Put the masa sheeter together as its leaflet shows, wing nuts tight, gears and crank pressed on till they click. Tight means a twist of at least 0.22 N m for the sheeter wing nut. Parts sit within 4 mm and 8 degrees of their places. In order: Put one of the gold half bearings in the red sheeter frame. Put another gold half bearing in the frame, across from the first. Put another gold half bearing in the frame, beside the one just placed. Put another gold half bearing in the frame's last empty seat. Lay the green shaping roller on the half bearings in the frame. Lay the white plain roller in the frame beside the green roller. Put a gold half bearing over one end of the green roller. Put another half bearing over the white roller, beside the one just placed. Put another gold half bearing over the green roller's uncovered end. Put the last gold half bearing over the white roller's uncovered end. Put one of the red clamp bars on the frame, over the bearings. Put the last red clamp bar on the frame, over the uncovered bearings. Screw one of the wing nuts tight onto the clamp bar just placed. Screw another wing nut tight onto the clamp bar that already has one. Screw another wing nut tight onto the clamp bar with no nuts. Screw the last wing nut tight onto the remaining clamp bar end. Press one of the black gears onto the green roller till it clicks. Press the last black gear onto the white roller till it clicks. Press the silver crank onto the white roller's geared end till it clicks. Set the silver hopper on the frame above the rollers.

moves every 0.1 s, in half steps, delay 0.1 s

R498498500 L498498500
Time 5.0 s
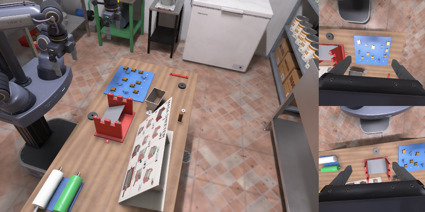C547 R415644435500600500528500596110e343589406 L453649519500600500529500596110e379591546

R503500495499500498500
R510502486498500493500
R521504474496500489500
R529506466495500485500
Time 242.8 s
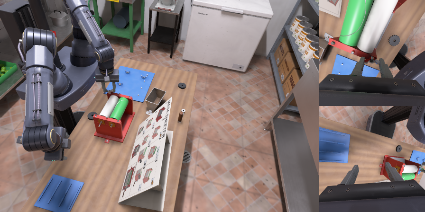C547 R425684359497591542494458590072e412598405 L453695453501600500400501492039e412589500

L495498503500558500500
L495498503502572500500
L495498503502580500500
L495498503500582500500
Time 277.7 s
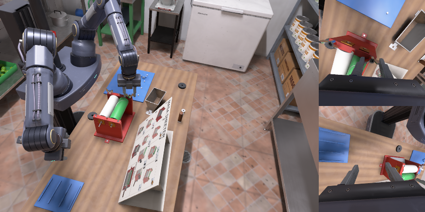C547 R425684359497591542494458590072e412598405 L480695446500600500600500491039e453600511

L497498503500598500500
L499498504500598500500
L499498504500600500500
L499498504500600500500
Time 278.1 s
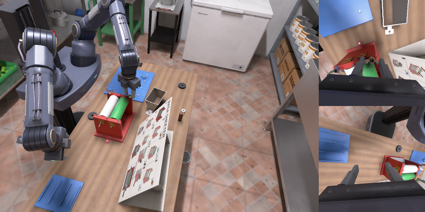C547 R425684359497591542494458590072e412598405 L480695446500600500567500426039e458603514

L499498504500598500500
L499498504500598500500
L499498504500598500500
L499498504500600500500
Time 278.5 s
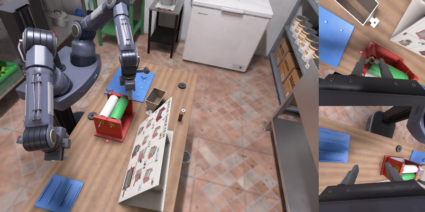C547 R425684359497591542494458590072e412598405 L480695446500600500499500400039e463606517

L499498504498598500500
L499498504498596500500
L500498502500578500500
L500498502500558500500
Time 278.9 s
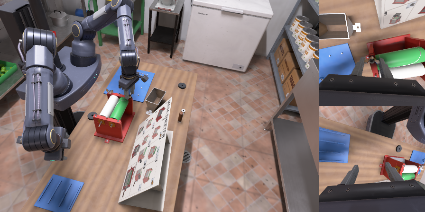C547 R425684359497591542494458590072e412598405 L480695446500600500437500422039e467610519

L500498502498530500500
hold
hold
L500498502500500500514
L500498502500500500510
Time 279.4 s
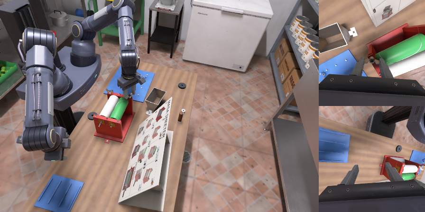C547 R425684359497591542494458590072e412598405 L480695446500600500427500431039e468611519

hold
hold
L497498503498496500500
L497498503498478500500
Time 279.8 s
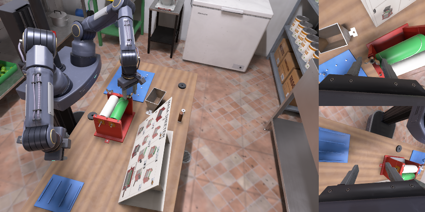C547 R425684359497591542494458590072e412598405 L480695446500600500428500431049e468610520

L499500504500456500500
L498498501500428500500
L498498501500406500500
L498498501500396500500
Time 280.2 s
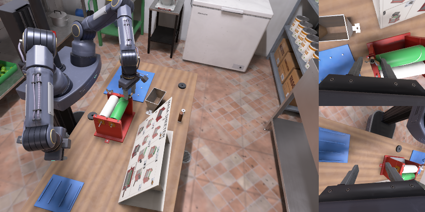C547 R425684359497591542494458590072e412598405 L480695446500600499462499408049e465607518

L500498502500396500500
L500498502500396500500
L499498504500394500500
L499498504500396500500
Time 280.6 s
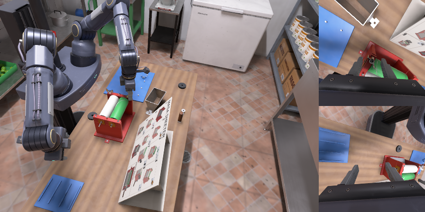C547 R425684359497591542494458590072e412598405 L480695446500600500537500407049e460604515

L500498502500394500500
L500498502500394500500
L498498501500396500500
L497498503500396500500
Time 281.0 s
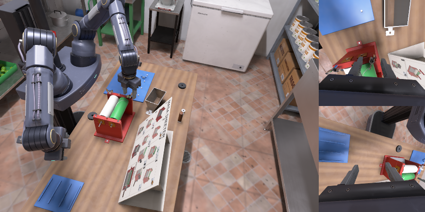C547 R425684359497591542494458590072e412598405 L480695446500600500592500461049e454601512

L499498504500394500500
L500498502500394502500
L500500502500396500500
L497500503500394500500
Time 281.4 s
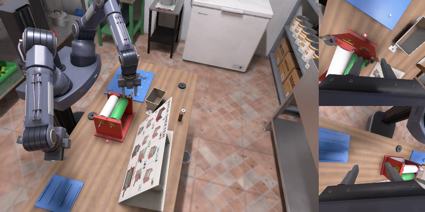C547 R425684359497591542494458590072e412598405 L480695446500600500593500538049e449599508

L497498503500396500500
L500498502500396500500
L500500502500396500500
L498498501500396500500
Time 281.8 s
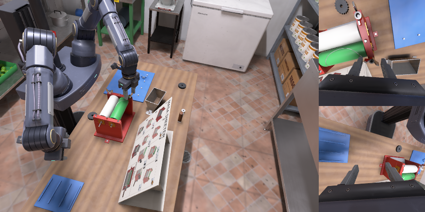C547 R425684359497591542494458590072e412598405 L480695446500600500539500592049e442597503

L497498503500396500500
L499498504500398500500
L499500504500394500500
L500498502500396500500
